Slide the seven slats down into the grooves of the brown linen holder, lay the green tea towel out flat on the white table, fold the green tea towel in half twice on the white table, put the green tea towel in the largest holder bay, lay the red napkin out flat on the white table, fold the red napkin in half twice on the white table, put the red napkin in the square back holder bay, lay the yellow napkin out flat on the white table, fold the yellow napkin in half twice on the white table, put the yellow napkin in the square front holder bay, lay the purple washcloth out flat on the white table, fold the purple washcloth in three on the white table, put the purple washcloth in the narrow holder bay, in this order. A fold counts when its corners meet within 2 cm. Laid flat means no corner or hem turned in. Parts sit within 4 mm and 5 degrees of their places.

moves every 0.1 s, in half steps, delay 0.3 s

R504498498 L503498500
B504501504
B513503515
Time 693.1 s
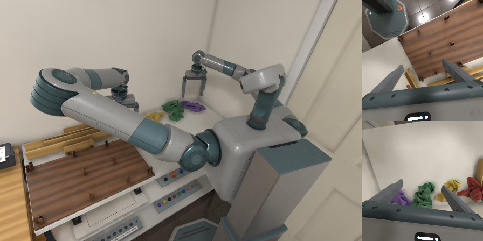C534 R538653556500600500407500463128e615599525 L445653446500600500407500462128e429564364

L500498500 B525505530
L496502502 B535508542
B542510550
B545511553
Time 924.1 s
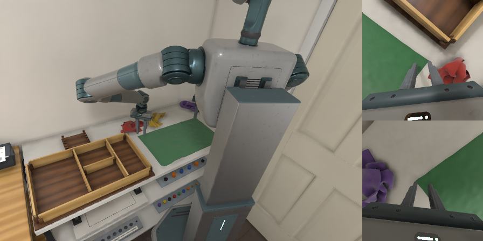C534 R553707581500600501487501401034e591642503 L458708509500600500401500513035e412605447

hold
R503500500
hold
hold
hold
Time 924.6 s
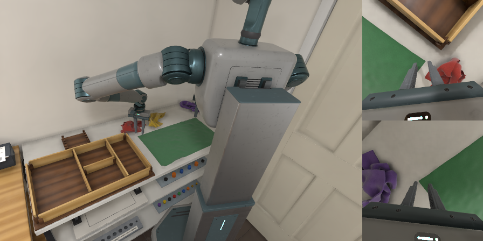C534 R554707582500600501487501401034e592640505 L456708509499600500401500513035e411604446

R504498498 L504498498
hold
L504498498
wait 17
R504504498 L502502497
R504510498 L502510497
R504520498499500502500 L502520497
R503526500 L501526498
R503530500 L501530498
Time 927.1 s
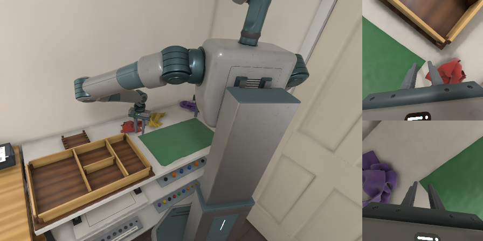C534 R554707583500600501487501401034e592640505 L456708509499600500401500513035e411604446

R504530498 L501532498
R502526497499502502500 L501528498
R502520497 L501522498
hold
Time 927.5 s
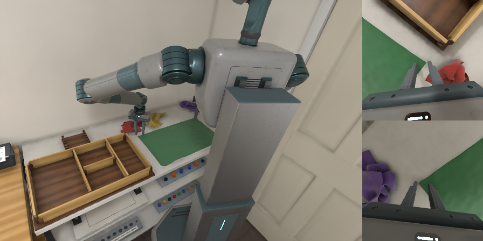C534 R554711583500600500487500401034e592640505 L456712509500600499401500513035e412606446

hold
R501504498
hold
R501504498 L501510498
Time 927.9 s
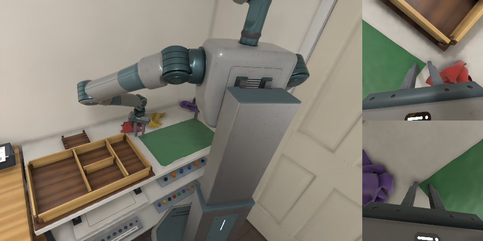C534 R554715582499600500487499401034e592639506 L456715509500600500401500513034e413608446

hold
R501504498500500500495 L501510498500500503495
hold
hold
hold
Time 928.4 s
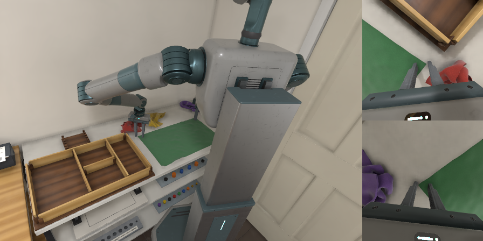C534 R554715583499600499487499401034e592639506 L456715509500600500401500513034e413608447

hold
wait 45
R501504498502500501495 L500510497500500503495
hold
R503504500500500500497
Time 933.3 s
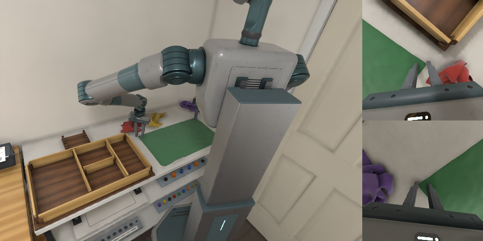C534 R554715583499600499486499401030e591639506 L456715509500600500401500514030e413608447

L497510498500498503497
hold
L497510498
R501504498503500500497 L497510498500500503497
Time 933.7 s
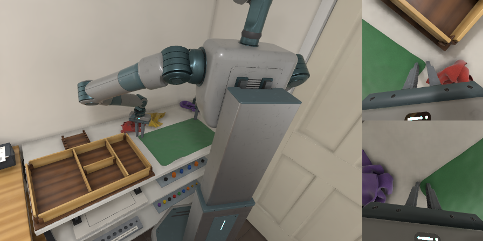C534 R554715583499600499486499401022e592639506 L456715509500600500401500514022e413608447

L497510498500500503497
L497510498500500503497
hold
hold
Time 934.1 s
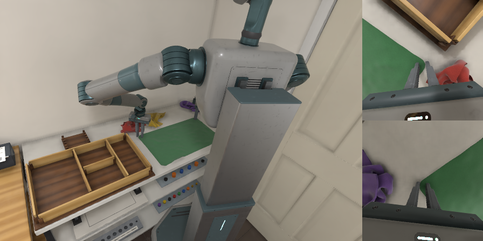C534 R554715583499600499486499401019e591639506 L456715509500600500401500513020e413608447

R501504498500500500495 L497510498500500503496
hold
R503504500500500500497
hold
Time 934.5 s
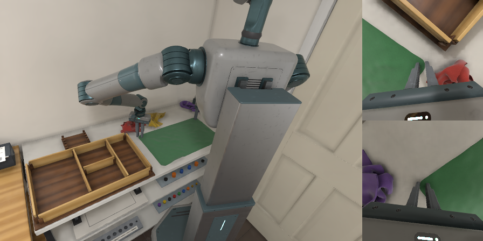C534 R554715583499600500486500401015e592639506 L457715509500600500401500513015e413608447

R503504500500500500497 L495510496499500502495
hold
L495510496500500503497
hold
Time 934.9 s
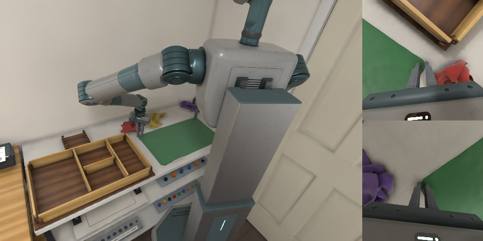C534 R554715582499600500486499401012e591639506 L457715509500600500401500514015e413608447

R503504500500500500497 L495510496500500503497
hold
R503504500501498498495
hold
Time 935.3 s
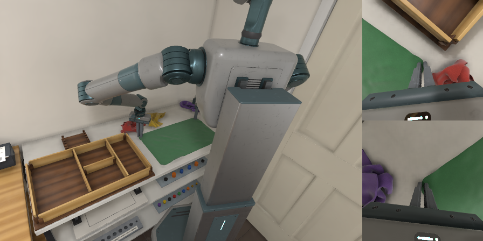C534 R554715582499600499486499401003e591639506 L457715509500600500401500514002e413608447

hold
R504504498500500500500
hold
hold
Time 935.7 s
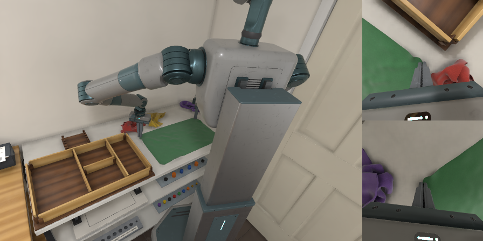C534 R554715583499600500487499401002e591639506 L457715509500600500401500514002e413608447

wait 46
R504498498 L496504495e500496507
R505490496501496498500 L499494494500502503500
R508476493501492498500 L503478492499508502500
R511460488501488498500 L510460490499512502500
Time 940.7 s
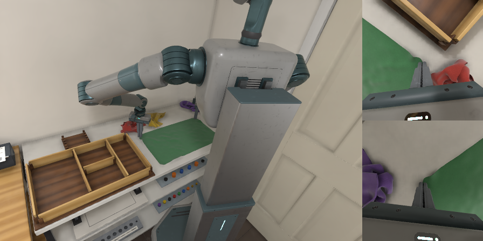C534 R554715583499600499487499401002e591639506 L457715509500600500401500514002e413608447

R515450481502484501500e509512484 L517446485500516500500
R518446476500480500500 L520442477502520501500
R522446471500476500500 L521444473500524500500
R523446470500474500500 L525446471499526502500
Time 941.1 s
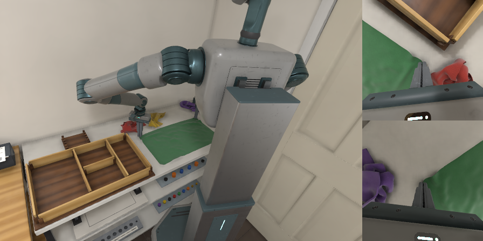C534 R555712582500600500490500400002e593641505 L457712509500600500401500517002e412606447

R525450467503472502500 L526450469499526502500
R527454465505472504500 L527452465499528502500
R529456462506470505500 L529456462500530500500
R528458461506470505500 L530456460500532500500
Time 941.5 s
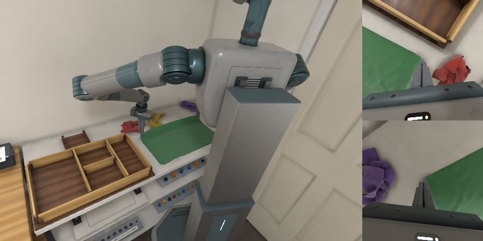C534 R558703578500600501503501400002e596644501 L460703505500600500404499530002e409601445

R530462460506468505500 L530460457500532500500
R530464460505468506500 L530462457498530499500
R534470458507468508500 L533468457498530499500
R534474455508468509500 L534474455498532499500
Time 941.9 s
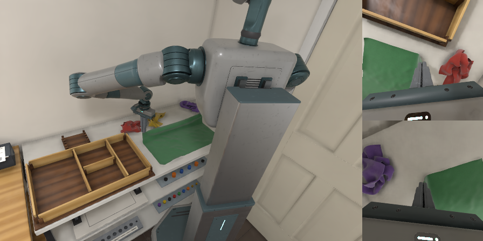C534 R562696573497600504518504402002e603649496 L464696500499600501410499543002e407598443

R536480452511468508500 L535478454499532502500
R536482452511468508500 L536482452499532502500
R536486452511468508500e558520457 L536486452500532500500
R536490452510468510500 L536490452502532501500
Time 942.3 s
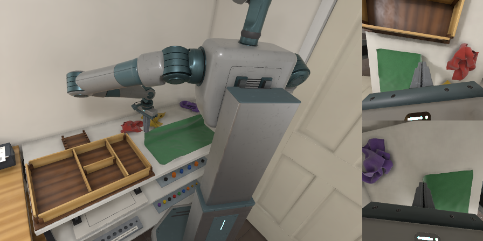C534 R567690566492599508538510408001e613653491 L470690492500600501421499561002e406596442

R536498452510468510500 L535498454504532501500
R534504453511468508500 L536504452504532501500
R535510454511468508500 L535510454507532500500
R534514453511468508500 L536514452509532502500
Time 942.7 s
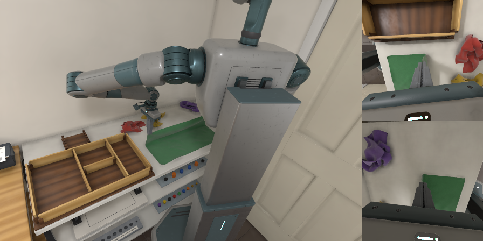C534 R573687558485598512553519417001e623657483 L475688484499600501433499575002e406597441

R534518455513470510500 L535518454512532501500e507520488
R533522457513470510500e567502438 L532520454513532503500e508522486
R532524459513470510500e565498439 L529524459516530502500e508526483
R529526462512470511500 L529528462518530503500
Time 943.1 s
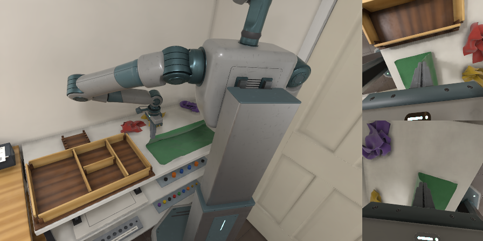C534 R578688550477596515566527430001e636658474 L481689477499600505449495586002e407600439

R527528465512472511500 L527530465519528505500
R527530465513474510500 L525528467521528506500
R525532467514474511500 L525528467521528506500
R525532467514474511500 L524528468524528505500
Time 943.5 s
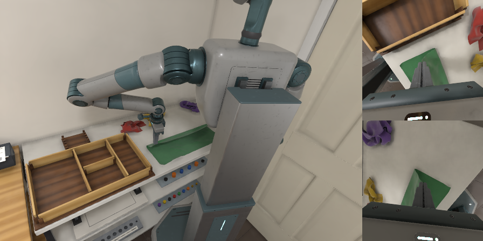C534 R583692543469593517576535445001e647658464 L486693470499599514465487593002e409604436

R525532471513476510500 L523530470524526505500
R523530473513476510500e547484455 L522530471525524507500
R521530473512478511500 L521530473527522508500
R521530473512478511500 L519530475527520508500
